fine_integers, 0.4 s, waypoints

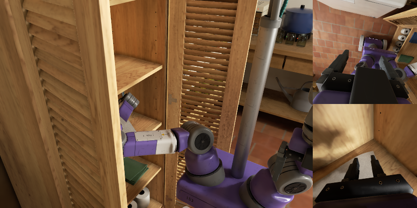R -70 -691 869, -35 -74 -57, -90 43 0, 36. L 290 200 1165, 0 0 -100, 0 -100 0, 94. Camera 800 161 1610, -71 -48 -51, -56 83 0
-7023,-69096,86937,12041,-19030,6278,3608,28990,19971,116462,-31408,3,-11,9400

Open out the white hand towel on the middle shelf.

-910,-62149,87600,9876,-20500,4808,3908,28969,19986,116445,-31416,1,-4,9400
